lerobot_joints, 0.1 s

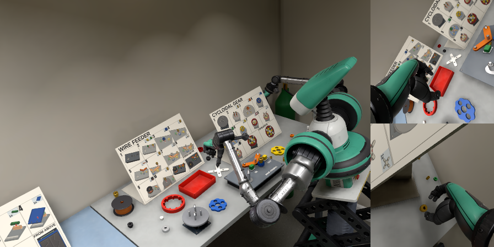R joints 97 73 -84 78 108 -58 -33, 590 -425 68, -1 0 -100, 84 54 0, 38, tips 15 20 124, 24 73 125, 6 73 125, -10 40 66, -22 39 59. L joints 29 69 16 125 87 -86 -8, 454 305 206, 17 5 -98, -76 64 -10, 33, tips 15 -14 124, 15 -79 126, 7 -44 74, -10 -41 66, -21 -39 59. Torso joints 179. Base. Camera -352 1464 1169, 56 -68 -48, -81 -58 -12
{"right_j1.pos": 96.6, "right_j2.pos": 73.3, "right_j3.pos": -84.3, "right_j4.pos": 78.3, "right_j5.pos": 107.5, "right_j6.pos": -58.3, "right_j7.pos": -33.0, "right_grip.pos": 39, "right_thumb_x.pos": 15.1, "right_thumb_y.pos": 20.3, "right_thumb_z.pos": 124.3, "right_index_x.pos": 23.9, "right_index_y.pos": 73.0, "right_index_z.pos": 125.5, "right_middle_x.pos": 6.2, "right_middle_y.pos": 73.3, "right_middle_z.pos": 125.5, "right_ring_x.pos": -9.8, "right_ring_y.pos": 40.2, "right_ring_z.pos": 65.7, "right_little_x.pos": -21.7, "right_little_y.pos": 38.8, "right_little_z.pos": 59.3, "left_j1.pos": 28.5, "left_j2.pos": 68.6, "left_j3.pos": 16.1, "left_j4.pos": 124.6, "left_j5.pos": 87.4, "left_j6.pos": -85.5, "left_j7.pos": -8.4, "left_grip.pos": 34, "left_thumb_x.pos": 14.7, "left_thumb_y.pos": -13.7, "left_thumb_z.pos": 124.1, "left_index_x.pos": 14.7, "left_index_y.pos": -79.4, "left_index_z.pos": 125.8, "left_middle_x.pos": 6.6, "left_middle_y.pos": -43.6, "left_middle_z.pos": 73.8, "left_ring_x.pos": -9.8, "left_ring_y.pos": -40.5, "left_ring_z.pos": 65.7, "left_little_x.pos": -21.0, "left_little_y.pos": -38.7, "left_little_z.pos": 59.3, "t1.pos": 179.1, "forward.pos": 0.0, "left.pos": 0.0, "turn_left.pos": 0.0}

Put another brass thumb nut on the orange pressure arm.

{"right_j1.pos": 95.5, "right_j2.pos": 73.2, "right_j3.pos": -84.5, "right_j4.pos": 78.1, "right_j5.pos": 107.8, "right_j6.pos": -57.1, "right_j7.pos": -33.5, "right_grip.pos": 39, "right_thumb_x.pos": 14.9, "right_thumb_y.pos": 19.8, "right_thumb_z.pos": 124.2, "right_index_x.pos": 24.1, "right_index_y.pos": 73.3, "right_index_z.pos": 125.5, "right_middle_x.pos": 6.1, "right_middle_y.pos": 73.5, "right_middle_z.pos": 125.4, "right_ring_x.pos": -9.9, "right_ring_y.pos": 40.2, "right_ring_z.pos": 65.5, "right_little_x.pos": -21.5, "right_little_y.pos": 38.8, "right_little_z.pos": 59.0, "left_j1.pos": 28.6, "left_j2.pos": 68.6, "left_j3.pos": 16.0, "left_j4.pos": 124.6, "left_j5.pos": 87.4, "left_j6.pos": -85.5, "left_j7.pos": -8.4, "left_grip.pos": 35, "left_thumb_x.pos": 14.7, "left_thumb_y.pos": -13.4, "left_thumb_z.pos": 124.9, "left_index_x.pos": 14.8, "left_index_y.pos": -79.6, "left_index_z.pos": 125.8, "left_middle_x.pos": 6.6, "left_middle_y.pos": -44.2, "left_middle_z.pos": 73.1, "left_ring_x.pos": -9.9, "left_ring_y.pos": -40.6, "left_ring_z.pos": 65.8, "left_little_x.pos": -20.7, "left_little_y.pos": -38.6, "left_little_z.pos": 59.3, "t1.pos": 179.0, "forward.pos": -0.1, "left.pos": 0.0, "turn_left.pos": 0.0}
